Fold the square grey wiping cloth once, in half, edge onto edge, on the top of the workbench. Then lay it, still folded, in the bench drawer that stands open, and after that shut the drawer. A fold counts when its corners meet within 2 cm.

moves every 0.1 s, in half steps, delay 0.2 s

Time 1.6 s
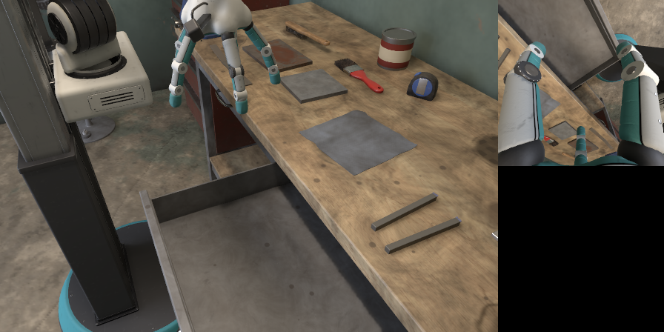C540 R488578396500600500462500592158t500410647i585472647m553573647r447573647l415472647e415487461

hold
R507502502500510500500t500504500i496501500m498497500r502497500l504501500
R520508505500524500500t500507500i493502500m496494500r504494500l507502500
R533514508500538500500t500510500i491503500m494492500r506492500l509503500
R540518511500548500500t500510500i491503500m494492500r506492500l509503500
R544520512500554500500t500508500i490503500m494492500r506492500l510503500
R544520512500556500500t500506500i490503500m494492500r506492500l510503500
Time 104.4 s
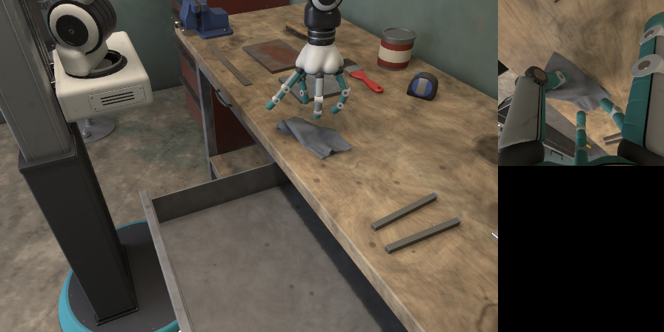C540 R539623451501599489548490413070t500457647i613463629m525535647r475535647l389464631e456501464

R498498499
hold
hold
R498498499
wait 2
R471500507498500499500
R442500516495502495500
R426498524492502492500
R422498525490502492500
R422500525490502494500
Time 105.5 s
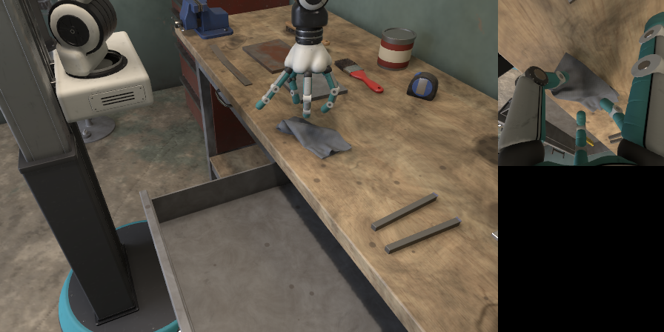C540 R530623454504599486546485413070t500457647i613463629m525535647r475535647l389464631e448497466

R425502522492502494500
R434502518493502496500
R448500515495502495500
R471498507
hold
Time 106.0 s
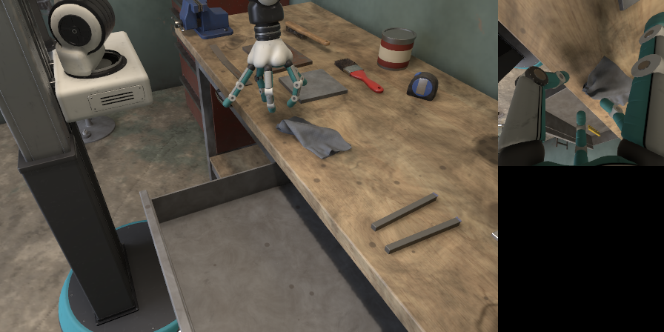C540 R512624459509597478544476413070t500457647i613463629m525535647r475535647l389464631e434491470

R500500498
hold
hold
hold
R509500479505502503500t500497500m502503500r498503500
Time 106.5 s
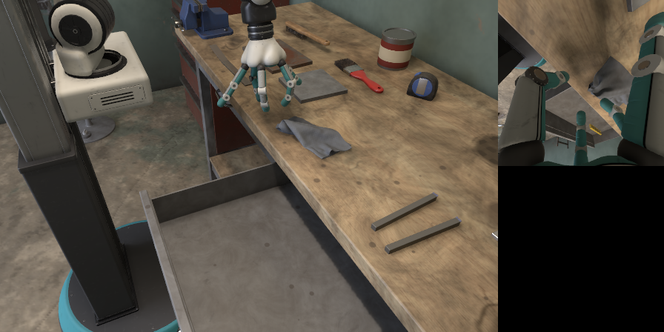C540 R511624459510597478543476413070t500457647i613463629m525535647r475535647l389464631e433490470

R522500462510502508500t500493500m504506500r496505500
R527502452514504509500t500490500m506508500r494508500
R527504450514504507500t500489500m506509500r493509500
R527502450514502507500t500490500m506509500r493509500
R527502452514502507500
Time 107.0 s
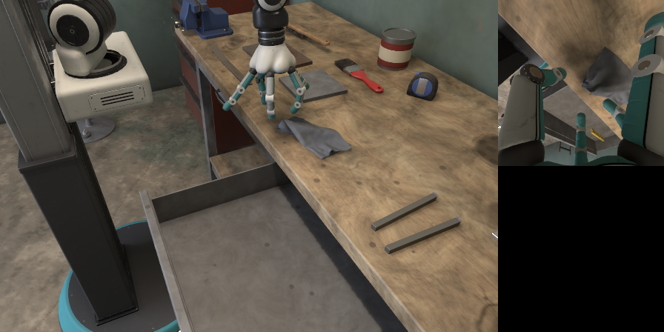C540 R516624451504599487542486410089t500447647i613463629m531542647r470542647l389464631e439493465

R526508455514504507500
R523516457512504507500
R515526470507502504500
R508534482
R502534489
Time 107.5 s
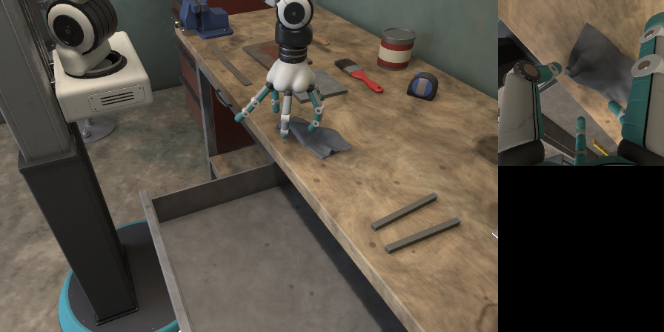C540 R523628440497600498541500409103t500441647i613463629m535548647r465548647l389464631e450498458

R501528494
R501522494
R502518491
R504516491
R502514491
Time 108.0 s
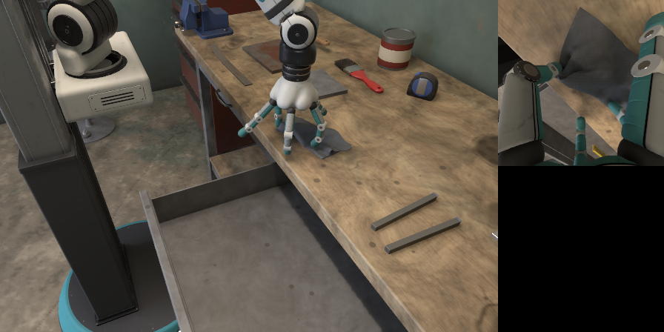C540 R524636437497600498541500409103t500441647i613463629m535548647r465548647l389464631e455502456

R499508496
R498506499m501502501
R498506499
Rm502503501
hold
Rm502504501
Rt500499500m503505501r499501500
R496506501500502502500t500498500m505507501r498502500
R495506503500504502500t500499500m504506501r499501500
R493506504500504502500t500495500m506509501r498503500
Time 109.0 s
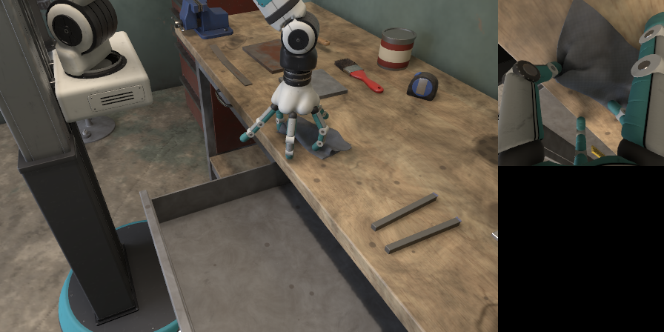C540 R524637437498600498540499409103t500440647i613463629m534547646r465548647l389464631e456502456

R493506504500504502500t500497500m504507501r500501500
R493506506501506504500t500494500m506509500r498503500
R493506506m504507500r499502500
R493508506501504504500t500492500m505509499r497504500
R493506506500504502500t500495500m504506500r499502500
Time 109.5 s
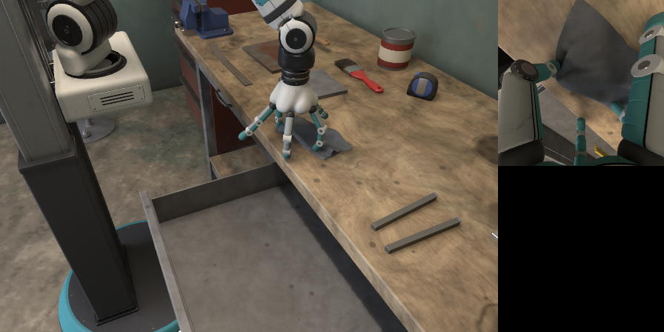C540 R523637438498600498537499407112t500436647i613463629m539553647r463551647l389464631e455502456

R493506506500504502500t500493500m505507500r497504500
R493506506500504502500m502503500r499502500
R491506506500504502500t500492499m503504499r497504500
R491506506t500495499m502501499
R493504506500504502500t500492499m503503500r496505500
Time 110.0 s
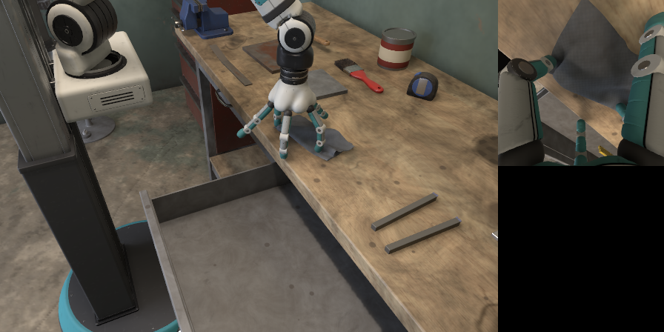C540 R523637439498600498534499406127t500429647i613463629m544561646r460555647l389464631e455501457

R493504506t500496500m501500501r498502500
R494504508499504502500t500494500m501502501r497504500
R494504508t500497500m500500501r499502500
R493504506500502502500t500494500m501501501r497504500
R491504506500502502500t500491499m503503501r496506500
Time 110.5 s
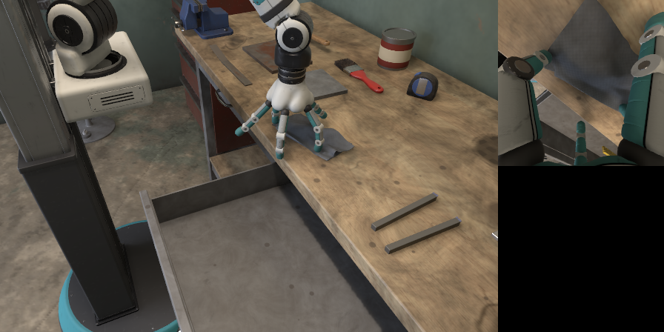C540 R521637441497600498530499405142t500420646i613463629m548566646r456560647l389464631e455501458

Rt500491499r496506500
Rt500496500
Rt500503501
Rt500506502m500498501
Rm499497501
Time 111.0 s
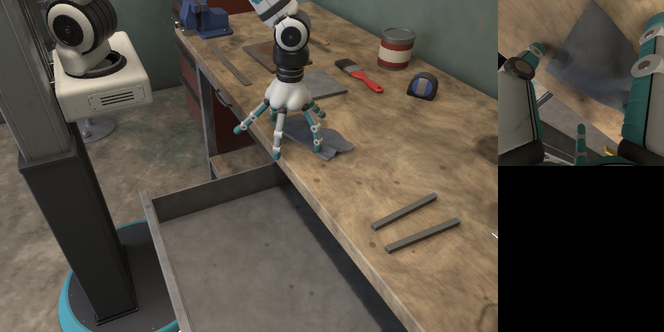C540 R521637442498600498529499404157t500411645i613463629m551571646r451567647l389464631e454501458

hold
R498500499m499496501
R502480501t500503500m498496500
R510456506500502502500t500502500m498496500
R526446512502510500500
R544450520503520497500t500499500m500501500
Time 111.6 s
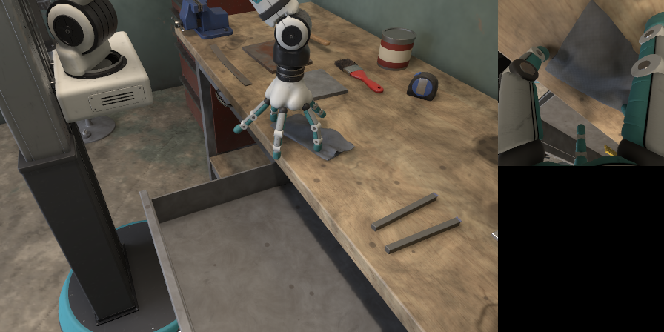C540 R521635442497600498529499404150t500417647i613463629m549567647r451568647l389464631e452499459

R560466529505530495500
R572480534505536495500
R576488535504538493500
R574488535506538492500
R563488530506532492500
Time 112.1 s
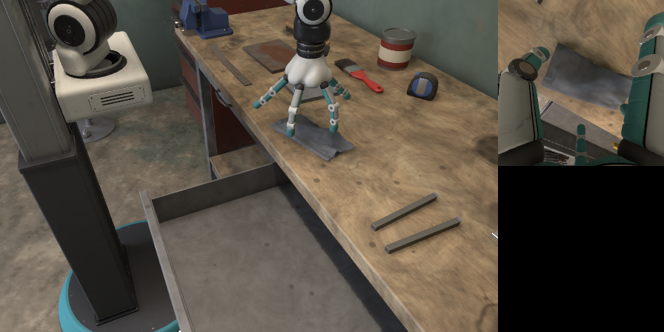C540 R534625448500600501508501400151t500417647i613463629m549567647r451568647l389464631e455501460

R549490523505526495500
R528494514501516498500
hold
hold
R498498499
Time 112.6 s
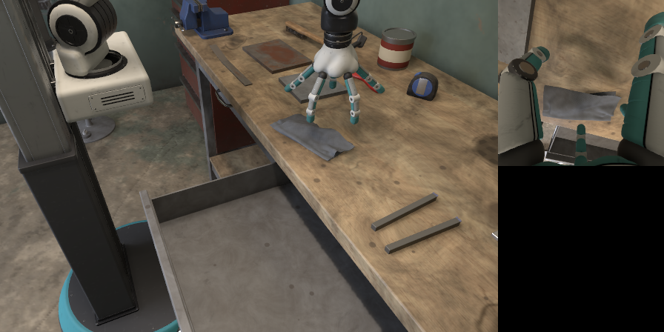C540 R550623455505600504482505402151t500417647i613463629m549568647r451568647l389464631e462506462

R498498499t500502500m499499500l498499498
R492498500500504498500t500505500m497496500r502497500
R484500500500510498500t500508500m495493500r504494500
R480500501500514500500t500510500m494492500r506492500
R478500501500516500500t500508500m494492500r506491500
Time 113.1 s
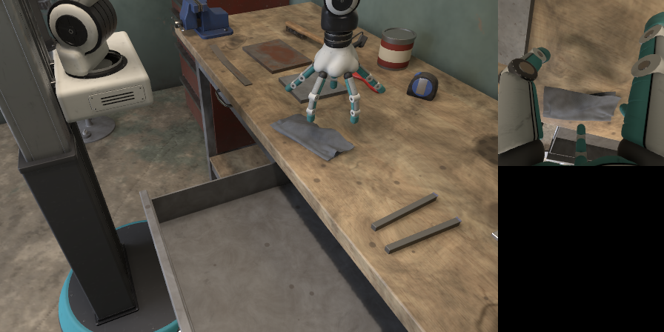C540 R549623455506600504479505402145t500420647i613463629m547565647r453566647l389464631e460504462

R480500501498514500500t500506500m494491500r506491500
R480500501498514500500t500505500m493491500r506491500
R480500501499514502500t500505500m493491500r506491500
R478500501500514502500t500506500m493491500r506491500
R478500501500514500500t500507500m493491500r507491500
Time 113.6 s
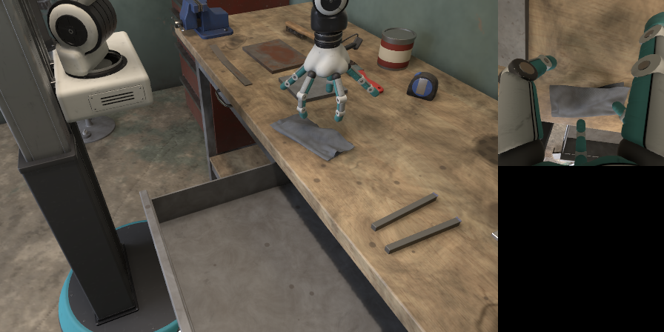C540 R544624456506600502466504406115t500432647i613463629m537552647r462552647l388464630e457502463

R479500499500516500500t500508500m493490500r507491500
R480500501498516500500t500508500m493490500r507491500
R480500501498514500500t500508500m493490500r507491500
R480500501498514500500t500509500m493490500r507491500
R479500499500514500500t500510500m493490500r507490500
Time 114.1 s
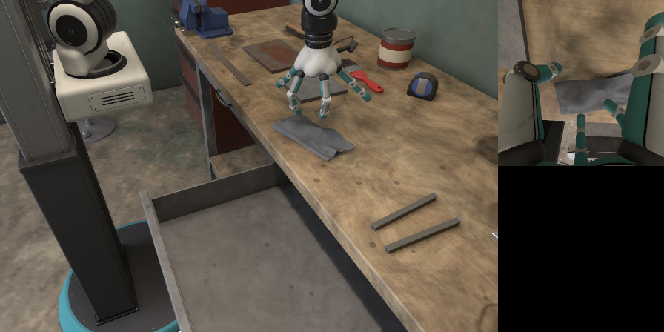C540 R539624456505600500453503412085t500443647i613463629m527538647r472539647l388464630e454500464

R480500501500514500500t500511500m493491500r507490500
R480500501500514500500t500511500m493491500r507490500
R480500501498514500500t500511500m494491500r507490500
R479500499498514500500t500511500m497495500r504495500
R480500501500514500500t500511500m497496500r504495499
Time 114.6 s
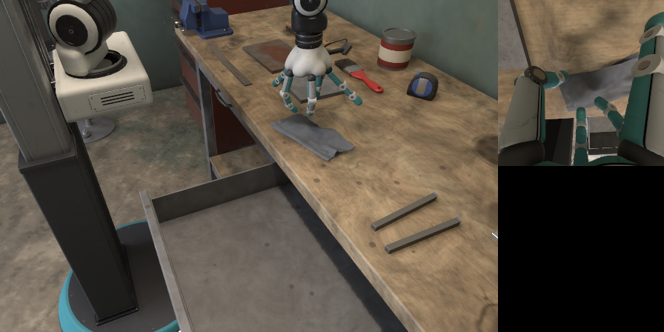C540 R534625456505600499443502418055t500458647i613463629m518525647r481526647l388464630e452499464

R480500501500516502500t500511500r502497499
R480500501499516502500t500502499m498497499r502497499
R480500501498514500500t500506497i498501502m496494497r504494497l501500500
R479502499500514500500t500503500i499500500m500500499r500499500l499500499
R479502499500514500500t500503499m499499499r501498499
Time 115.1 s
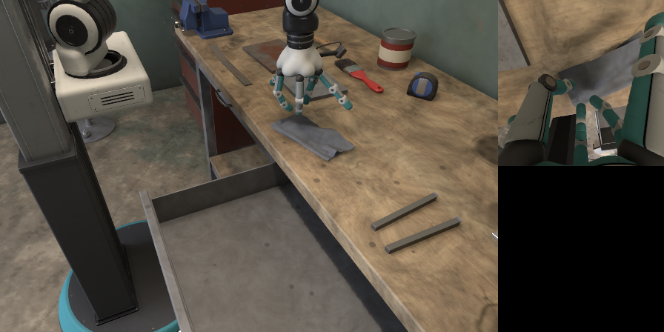C540 R529625456504600497431501428033t500472646i613463629m513518647r487519647l388464630e448497465

R479502499498516500500t500507497i496501503m497496497r504495497l500500499
R479502497498516500500t500512494i495502504m494491495r507491495l503501503
R481504496500512500500t500510496i494502505m495493496r505493496l506502505
R480506495500508500500t500504498i494502505r502497498l505502504
R482506494t500491506i504499497m506508505r494509505l495498496
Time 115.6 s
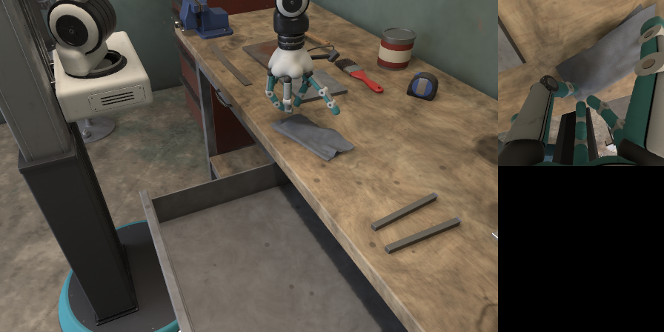C540 R524626456503600496422500437017t500482643i609464632m509513643r491512643l392465634e446496465

R482506492500502500500m506509505
R484508492i507498495l493497494
R486508491l495498496
R486510491i502499498
R486510491
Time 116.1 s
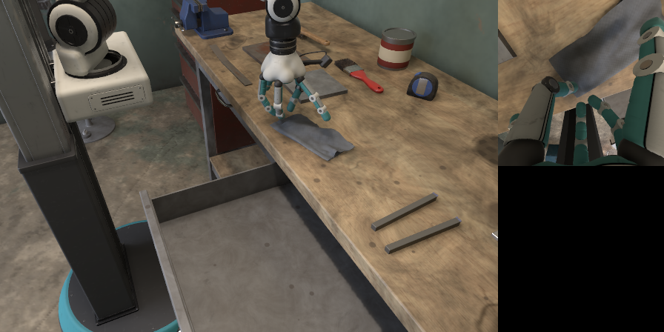C540 R520628455503600496419500441027t500478647i611464631m512517646r487517646l390464632e445495465

R490506494
R495500497
hold
hold
hold
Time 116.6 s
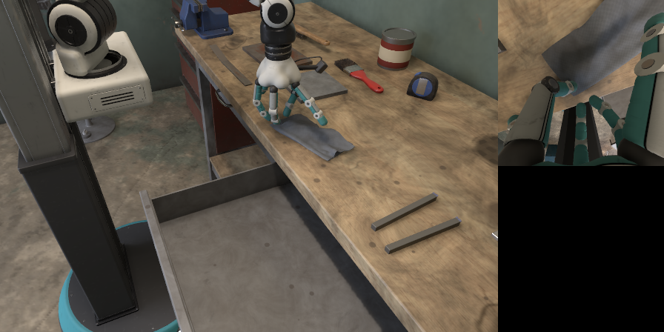C540 R517630453503600496420500441029t500477647i613463629m513518646r487518647l389464631e444495464

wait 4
R508508484
R516518471
R514522474
R507522488
R503522497
R500520500t500503500m500499501r501498500
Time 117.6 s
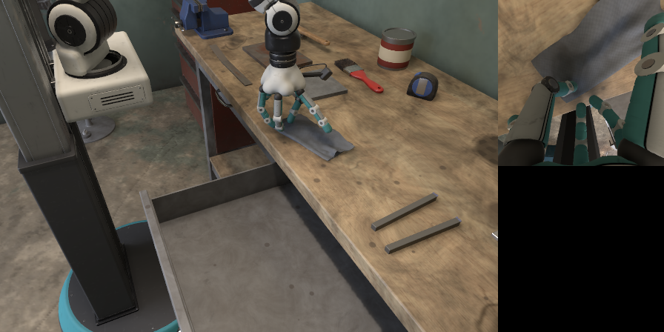C540 R520634449503600496420500441029t500477647i613463629m513518646r487518647l389464631e450498462

R498510499t500503499m499499500r501498499
Rt500507497i497501503m497495497r504495497l501500500
Rt500512494i495502505m493491495r507491495l503501503
Rt500514492i494502505m492489493r508489493l506502505
R495500497i494502505m494492495r506492495l506502505
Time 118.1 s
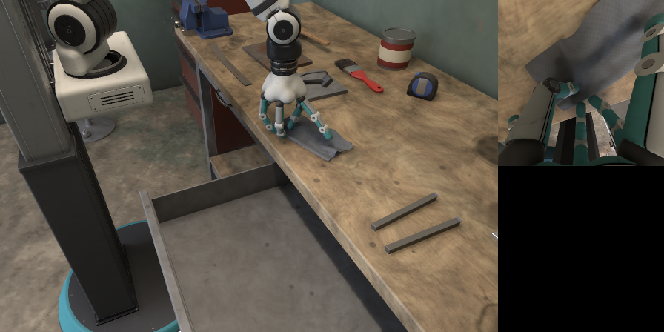C540 R520637449503600496420500441024t500481645i612463629m512517646r488516646l389464631e451499462

Rt500505497i494502505r503495497l506502504
Rt500502500i494502505l505502504
R498498499i494502504m498498499r502497499l504502503
R495498497i494502504r503497499l505502503
Rt500503499i495502503m497497499l502501501
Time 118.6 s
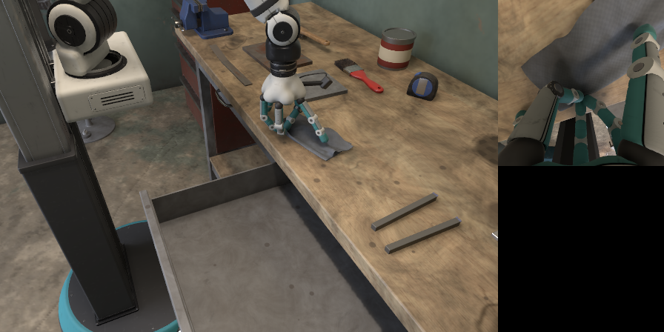C540 R520638448503600496420500441002t500493639i604466637m506508641r494508641l398467638e451499461

Ri494502504r503496498l503501501
Rt500504498m497496498l504501502
Ri496501502r504495497l505502503
Rt500505497i499500500m496496497l506502503
R500494500502500501500i499500500
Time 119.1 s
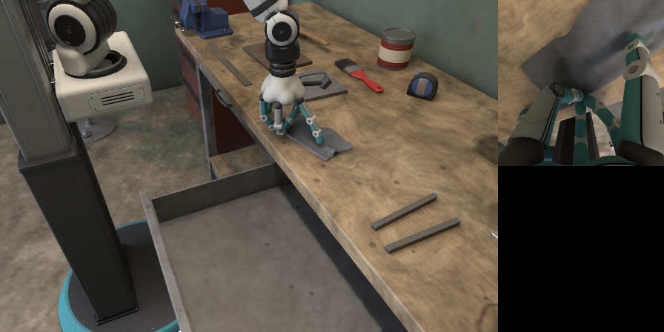C540 R519638448503600496420500441001t500493641i595469643m506507642r494507642l403469641e451499461

R505482503507500504500i498501501
R509476504510500508500i497501501l504501502
R509474504511500510500i497501501
R505480503508500506500i498501501
R500490502
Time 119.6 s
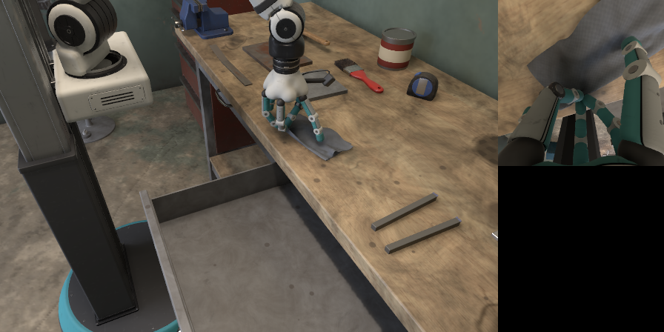C540 R521634449499600501420500441001t500493641i591470644m506507642r494507642l410471645e452499460

R498496500
Ri499500500
hold
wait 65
R503482495513504503500
R508468492526508506500
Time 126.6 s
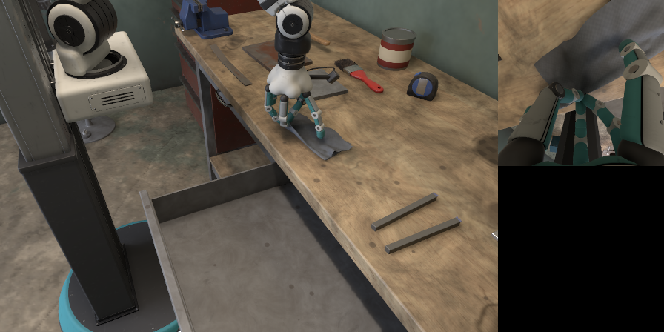C540 R521632449497600504420500441001t500493641i589471645m506507642r494507642l411471645e451499460

R512462489531510507500
R512462491531510507500
R515462492530512505500
R515466492530512505500
R512468491528512504500
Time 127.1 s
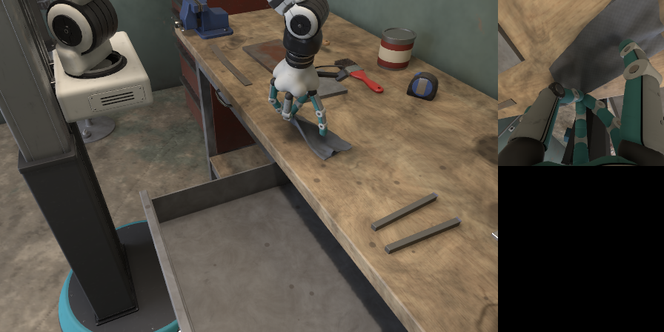C540 R524624448493596527415508448001t500493641i589471645m506507642r494507642l411471645e453500454

R512472491525510502500
R505482495516506500500
R500494500
hold
hold
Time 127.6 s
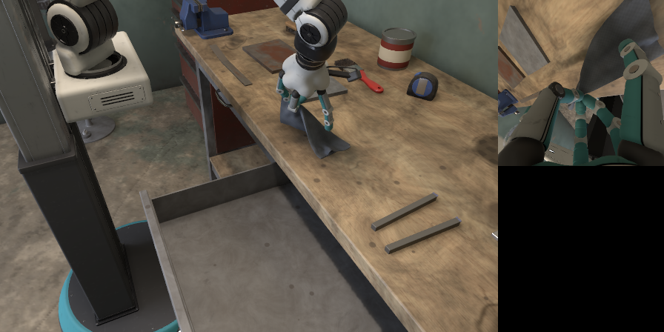C540 R528618447494588546411516458001t500493641i589471645m506507642r494507642l411471645e455503449

hold
hold
hold
hold
R508490498506512492500
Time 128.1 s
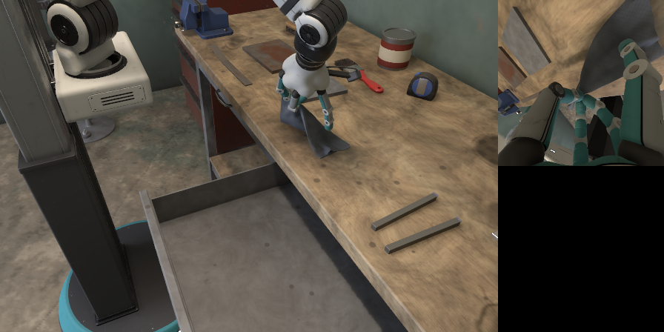C540 R528618447494588546411516458001t500493641i589471645m506507642r494507642l411471645e455503449

R518482498512524483500
R520478497513528478500
R520482499515528478500
R521486501513528476500
R519492502510528475500
